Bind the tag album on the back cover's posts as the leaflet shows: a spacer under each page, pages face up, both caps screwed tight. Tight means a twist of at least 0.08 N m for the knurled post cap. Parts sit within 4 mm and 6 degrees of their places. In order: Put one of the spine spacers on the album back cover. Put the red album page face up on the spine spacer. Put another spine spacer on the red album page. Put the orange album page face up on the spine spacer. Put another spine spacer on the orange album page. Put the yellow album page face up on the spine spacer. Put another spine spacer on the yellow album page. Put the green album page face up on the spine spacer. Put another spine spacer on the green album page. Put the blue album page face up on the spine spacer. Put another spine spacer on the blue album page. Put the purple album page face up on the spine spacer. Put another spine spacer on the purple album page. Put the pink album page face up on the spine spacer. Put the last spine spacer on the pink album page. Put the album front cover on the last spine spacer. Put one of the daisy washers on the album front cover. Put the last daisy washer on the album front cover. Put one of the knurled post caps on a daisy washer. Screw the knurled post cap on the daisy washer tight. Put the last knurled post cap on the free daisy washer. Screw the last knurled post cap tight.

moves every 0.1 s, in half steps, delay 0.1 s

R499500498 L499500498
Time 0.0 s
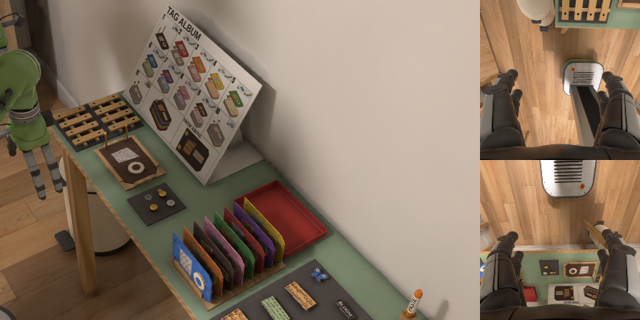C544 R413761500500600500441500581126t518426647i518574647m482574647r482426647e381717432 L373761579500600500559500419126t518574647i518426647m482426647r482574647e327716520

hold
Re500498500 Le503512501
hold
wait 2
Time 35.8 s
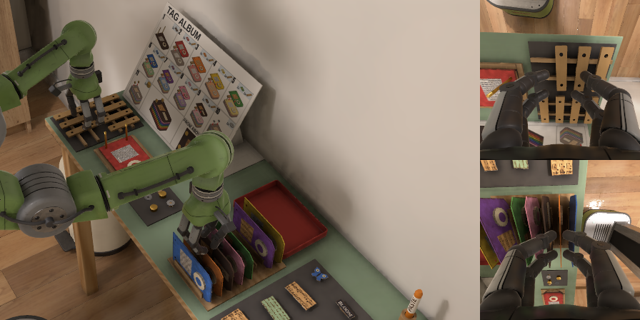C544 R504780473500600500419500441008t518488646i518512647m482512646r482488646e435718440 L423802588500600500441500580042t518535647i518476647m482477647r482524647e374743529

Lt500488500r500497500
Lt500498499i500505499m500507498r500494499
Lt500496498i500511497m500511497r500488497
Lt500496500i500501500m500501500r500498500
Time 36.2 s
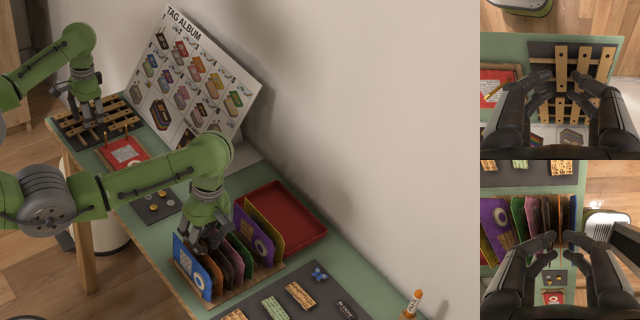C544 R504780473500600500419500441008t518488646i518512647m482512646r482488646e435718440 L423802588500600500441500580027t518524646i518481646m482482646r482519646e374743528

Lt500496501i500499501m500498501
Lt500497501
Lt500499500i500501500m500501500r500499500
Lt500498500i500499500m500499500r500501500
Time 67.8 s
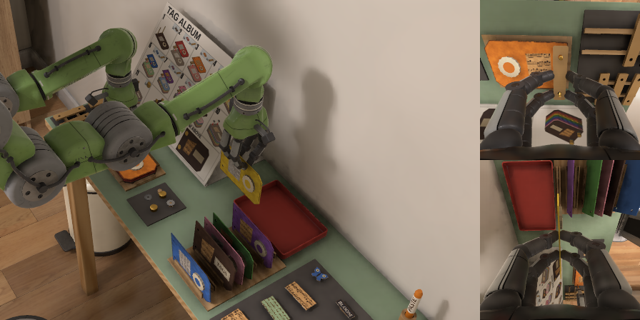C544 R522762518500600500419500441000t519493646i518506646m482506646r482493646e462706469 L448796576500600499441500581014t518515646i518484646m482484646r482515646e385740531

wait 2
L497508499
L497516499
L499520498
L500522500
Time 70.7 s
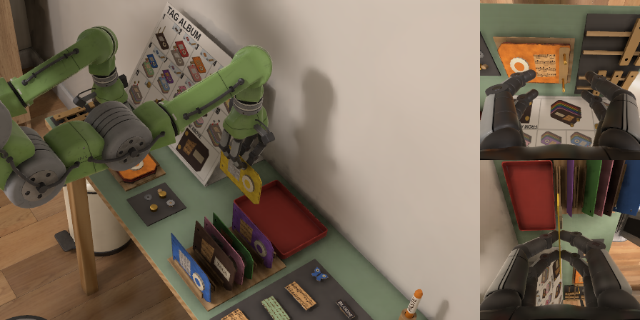C544 R521762518499600499419499441000t519493646i518506646m482506646r482493646e462706469 L446787569519598512443501582093t518555647i518446647m482446647r482554647e372744520

R459502515495506510500 L511484463516506470500t500519500i500481500m500481500r500519500
R440504523492510515500 L513482456518506469500t500516499i500482497m500482497r500518497
R424504530489510518500t500513493i500482491 L513480454518506469500t500516495i500483493m500483493r500517493
R414506534488512521500 L513480454518506469500t500514492i500484491m500484491r500516491
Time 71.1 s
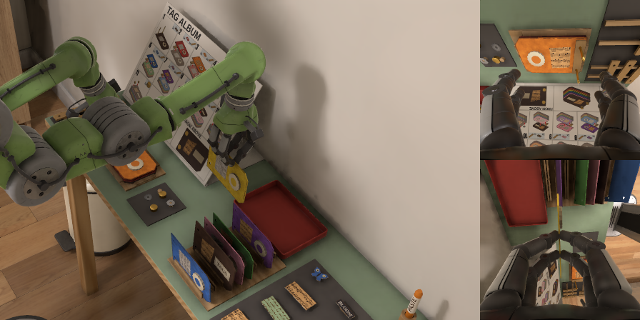C544 R511763522490599495417489446000t519493646i518506646m482506646r482493646e460704473 L450784562538590521446502584126t518575646i518425646m482425646r482575646e358745512

R410508535488512523500 L515480455518506469500t500513492i500488492m500488492r500512492
R414506534488512523500 L515480455518506469500t500509494
R429504527488514523500 L515482455515506468500
R442504523488512523500 L515482453515506468500t500500499
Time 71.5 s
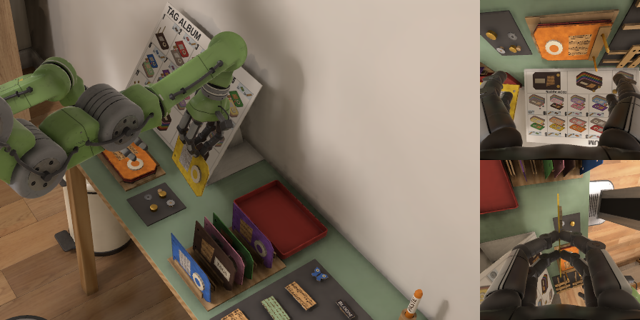C544 R490765530472595486415469457000t519493646i518506646m482506646r482493646e458702480 L454778551560574531451503587126t518590637i518412637m482412637r482588637e344744508

R445500524493508517500 L515482453518506469500t500499500
R439496528497506509500 L515482455518508469500
R439494532 L515482455517508467500
R441490533 L513482456516506470500
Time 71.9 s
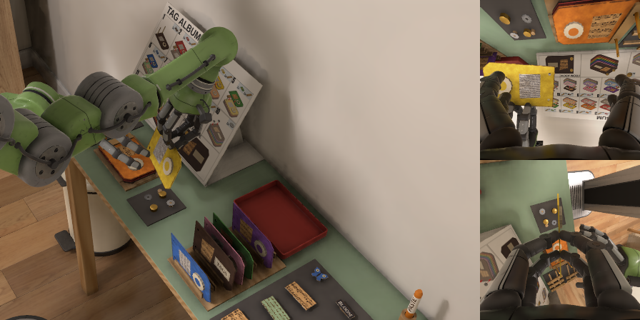C544 R479765535463592484416460463000t519493646i518506646m482506646r482493646e454701484 L458774543574557536456502590126t518589637i518411637m482411637r482589637e334743511

R455490525 L511486463513506475500
R473492515 L509492474509504482500
R488496508 L506496486505502490500
hold
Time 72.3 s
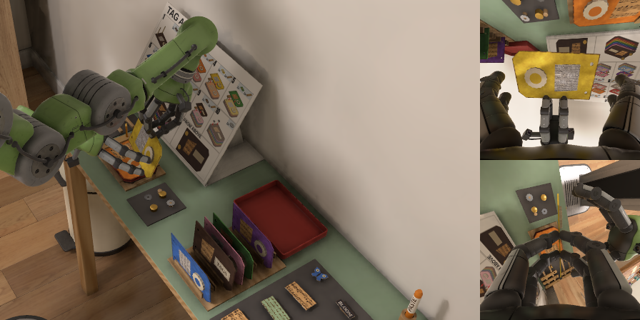C544 R471763541463592484416460462000t519493646i518506646m482506646r482493646e451702486 L461771536584540538459501591126t518589637i518411637m482411637r482589637e332742514

hold
hold
hold
R499498496
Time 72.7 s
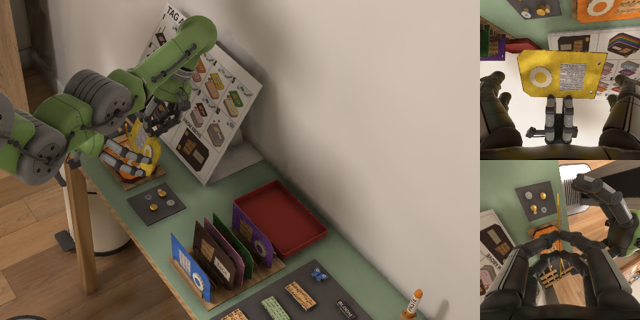C544 R471763541463592484416460462000t519493646i518506646m482506646r482493646e451702486 L461771536584540537459500591126t518589637i518411637m482411637r482589637e331742514

L502502499
L509508503502502499500
L519514509504504499500
L525516511
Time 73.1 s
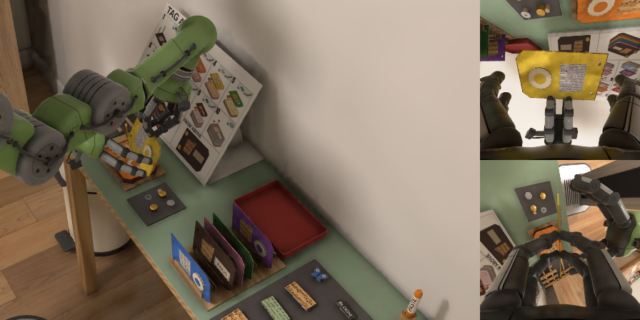C544 R471763541463592484416460462000t519493646i518506646m482506646r482493646e451702486 L463773538584539537460499592126t518589637i518411637m482411637r482589637e333743513

L526514509
L521512508
L514506506
hold
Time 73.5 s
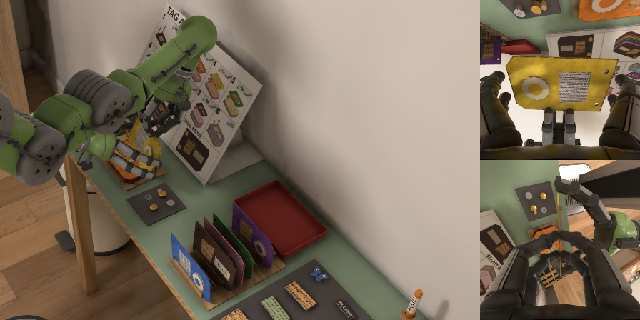C544 R471763541463592484416460462000t519493646i518506646m482506646r482493646e451702486 L468776540585539537461499592126t518589637i518411637m482411637r482589637e338745512

hold
L499498496
Lt500495504i500504503m500504503r500496503
Lt500489507i500510507m500510507r500490507
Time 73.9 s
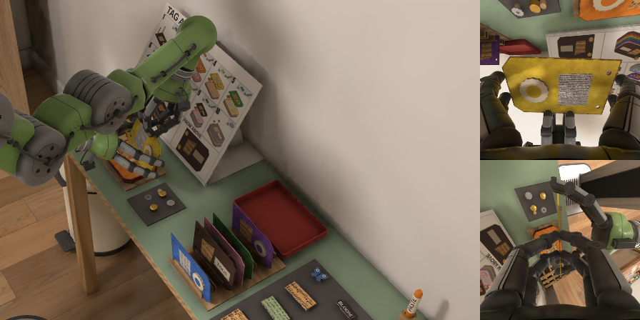C544 R471763541463592484416460462000t519493646i518506646m482506646r482493646e451702486 L468776540585539537461499592126t518588638i518412637m482412637r482588637e339745512

Lt500488508i500511508m500511508r500489508
Lt500493504i500508505m500508505r500492505
Lt500500499i500503501m500504501r500497501
L499500498502500499500t500498500i500507502m500507502r500494501
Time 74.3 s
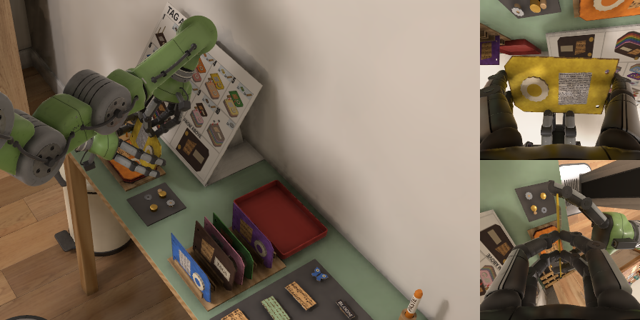C544 R471763541463592484416460462000t519493646i518506646m482506646r482493646e451702486 L468776540585539537461499592126t518582642i518416641m482416641r482583641e338745512

hold
R499498496498500501500 Lt500497501i500506502
Li500505502
R499498498500500500500
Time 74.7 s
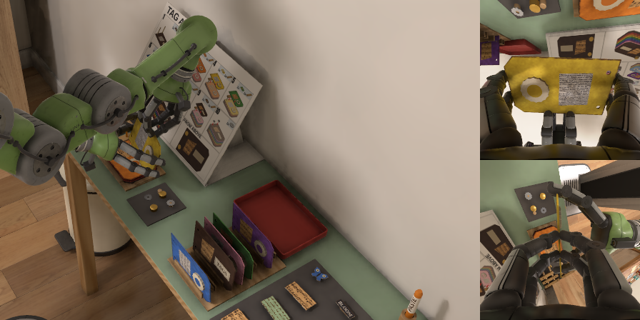C544 R471763541463591484417459462000t518493646i518506646m482506646r482493646e451701486 L469776540585538537461499592126t518582641i518417641m482417640r482583640e339745512

hold
hold
hold
L499500496
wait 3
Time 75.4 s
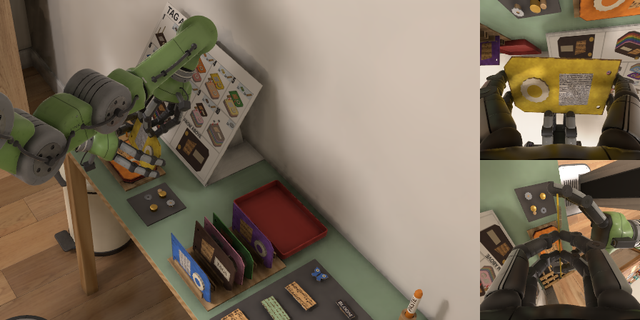C544 R471763541463591484417459463000t518491646i518507647m482508647r482492646e451701486 L468776540585538537461499592126t518582641i518417641m482417641r482583640e339745512

Rt500507497i500491496m500491496r500509496
Rt500499500i500499500m500499500r500501500
Ri500501500m500501500r500499500
Rt500499500i500501500m500501500r500498500
Rt500499499i500502499m500502499r500498499
Rt500498499i500502499
hold
Rt500499500i500502500m500502500r500499500
R501492497t500499501i500503501m500502501r500499501
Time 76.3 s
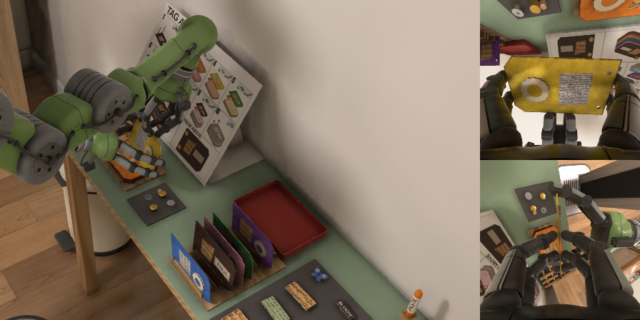C544 R471763541463591483417459463004t518489645i518509646m482509646r482490645e451701486 L468776540585538537461499592126t518582641i518417641m482417641r482583640e339745512

R506480500m500502501r500498501
R515474493501498497500m500502501 Lt500496502i500504502m500505502
R527478479503498495500i500501500
R539490458504496492500 L498500501497500503500
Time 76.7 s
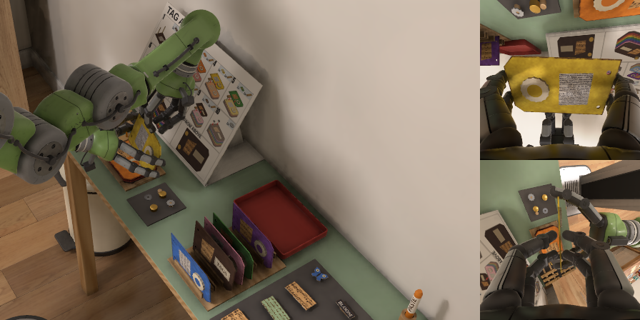C544 R476759538466593485416462461007t518488646i518512647m482512647r482488646e453699485 L468776540585539537461499592126t518582641i518417640m482417640r482583640e339745512

R550504438505494490500 L495502506494498508500
R558514425507492487500 L491504511491496518500
R562518417508490487500 L488506514487494525500
R564520417508490485500 L486508517482494531500
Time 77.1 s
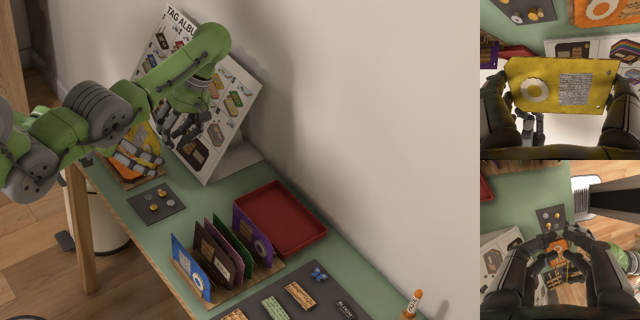C544 R488761525474596488416471455008t518488646i518512647m482512647r482488646e453703474 L467778542578551536458501591126t518582641i518417640m482417640r482583640e341745511

R564520417508492485500 L487510519481494533500
R564518417508492485500 L488508521483494533500
R564520417507492483500 L486508521483494533500
R564520417505492484500 L486510521483494533500
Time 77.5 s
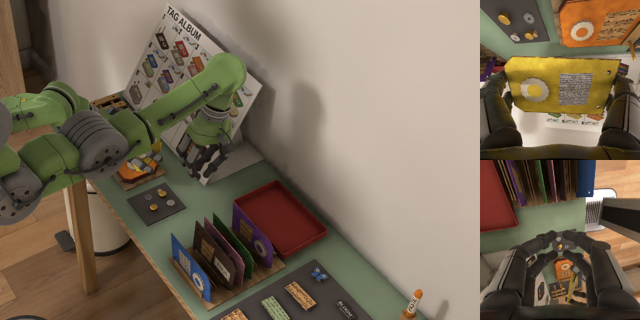C544 R505767504487599494416486447008t518488646i518512647m482512647r482488646e452710461 L463781547560575529454503589126t518582641i518417640m482417640r482583640e350745511

R563518419506492486500e501516456 L486510523483494533500e535504506
R557516427508490485500 L486510523481492533500e568502516
R546516439507490483500 L486510523482492535500e574502521
R535524451507494487500 L486512523482492535500
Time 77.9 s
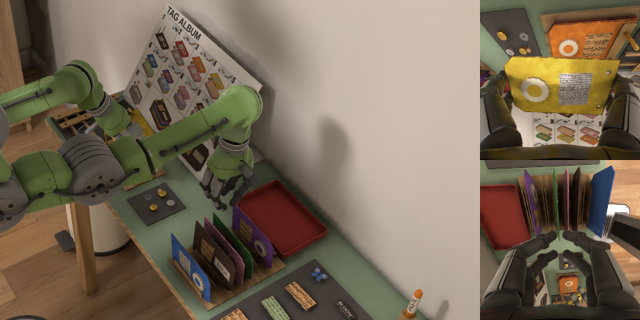C544 R517771490498600499419498441008t518488646i518512647m482512647r482488646e452714452 L459784552539590520449503586126t518582641i518417640m482417640r482583640e362746514

R529538459502498493500 L487512525483492533500
R521544472 L487510525483492533500
R509538489 L488510521481494533500
R499526496 L492508515481494533500
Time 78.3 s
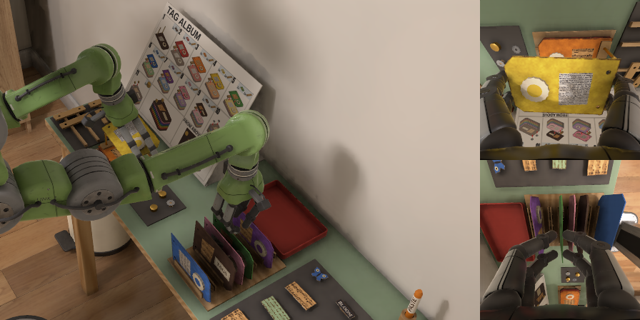C544 R521780485500600500419499441008t518488646i518512647m482512647r482488646e453718450 L456787556515599508444502583126t518582641i518417640m482417640r482583640e376743520

L495506512483494533500
L493508513487494525500
L488518514493496513500
L487526512
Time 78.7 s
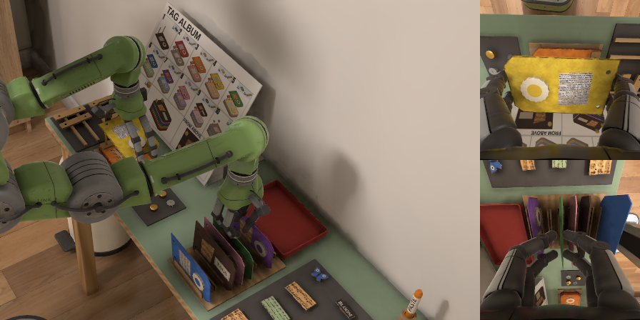C544 R521780485500600500419500441008t518488646i518512647m482512647r482488646e452719450 L454791559500600500441500581126t518582642i518417640m482417640r482583640e386740525

L492528507
L495522504
L498510501
hold
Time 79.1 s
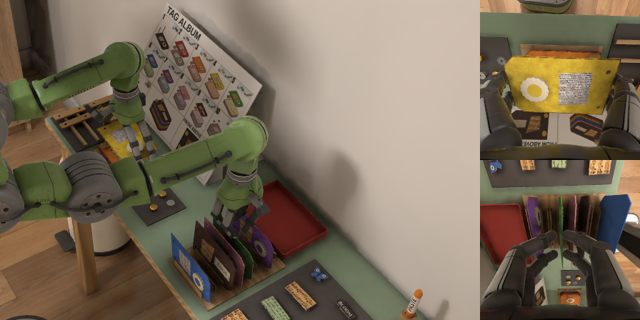C544 R521780485500600500419500441008t518488646i518512647m482512647r482488646e452719450 L454794560500600500441500581126t518582642i518417640m482417640r482583640e385741525

hold
hold
L496500501498500501500
L496504501
L497508503496500501500
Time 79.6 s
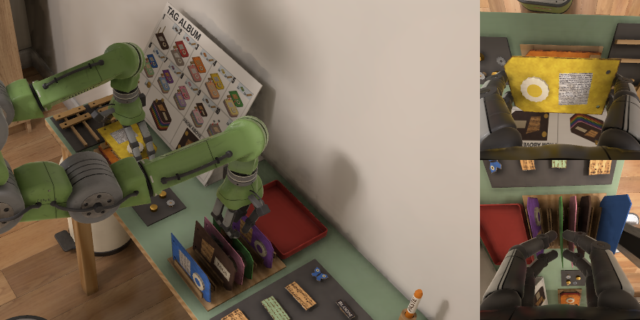C544 R521780485500600500419500441008t518488646i518512647m482512647r482488646e452719450 L454795560500600499441501581126t518582642i518417640m482417640r482583640e385741526

L499508503
L499508503
L498508501
L497508499
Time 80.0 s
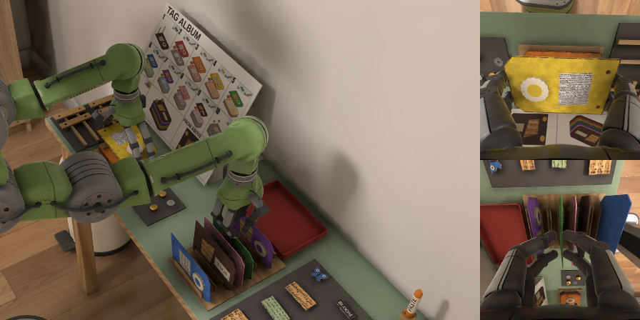C544 R521780485500600500419500441008t518488646i518512647m482512647r482488646e452719450 L454797561499600498441501581126t518582642i518417640m482417640r482583640e386741526

L497508499
L497508499
L497508499
L497506499
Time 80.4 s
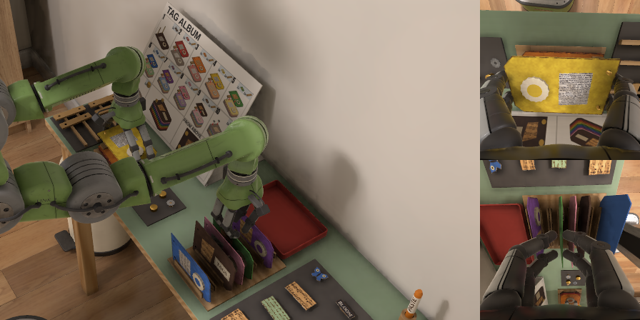C544 R521780485500600500419500441008t518488646i518512647m482512647r482488646e452719450 L453799560499600498441501581126t518582642i518417640m482417640r482583640e385741526

hold
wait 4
L498498501
hold
hold
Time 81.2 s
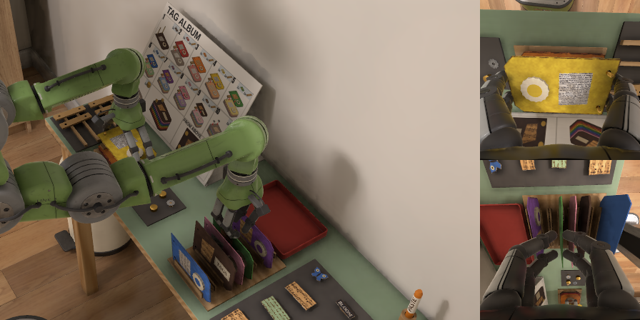C544 R521780485500600500419500441008t518488646i518512647m482512647r482488646e452719450 L453800561499600498441501581126t518581642i518417640m482417640r482582640e385741526

L498508501
L498516501
L497524499
L497526499
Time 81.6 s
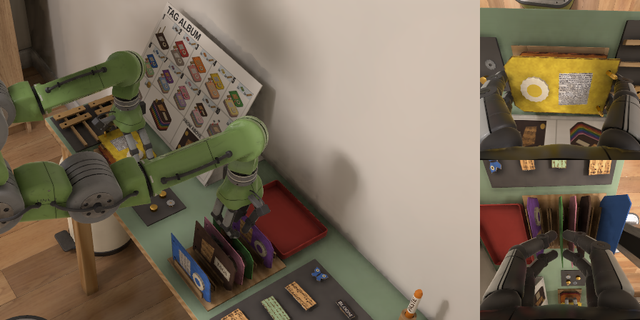C544 R521780485500600500419500441008t518488646i518512647m482512647r482488646e452719450 L453804560499600498441501581126t518581642i518417640m482417640r482582640e385742526

L500524500
L498518501t500498501i500503501m500504502r500496502
L497510499t500499501i500501501m500501501r500499501
Lt500501500i500499500m500499500r500501500
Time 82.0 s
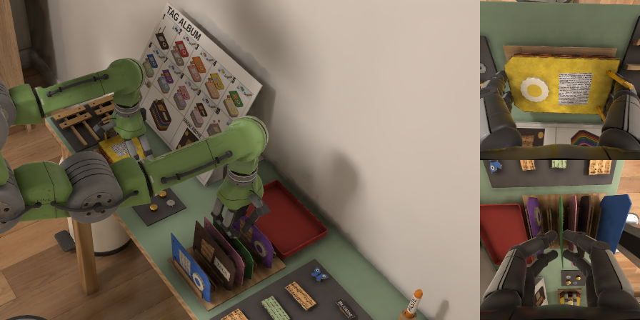C544 R521780485500600500419500441008t518488646i518512647m482512647r482488646e452719450 L453807561499600498441501581126t518582641i518416640m482416640r482583640e385742526

Lt500501499i500499499m500499499r500501499
Lt500502498i500498498m500498498r500502498
hold
hold
Lm500501501
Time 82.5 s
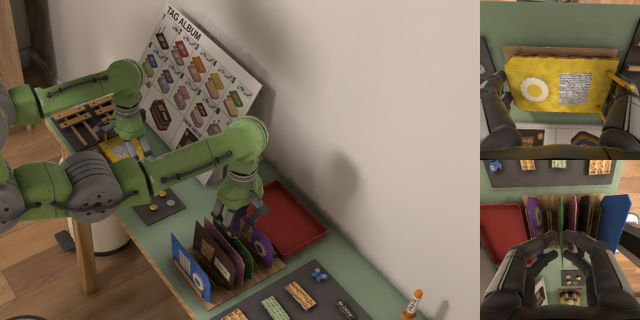C544 R521780485500600500419500441008t518488646i518512647m482512647r482488646e452719450 L453808561499600498441501581126t518584640i518414638m482414638r482585638e385742526

hold
Lt500501499m500501501
Lt500503499i500499500m500499500r500501500
Lt500503499m500498499r500502500
Lt500503499i500499500m500498499
Lm500498499r500501500
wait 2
L497488499
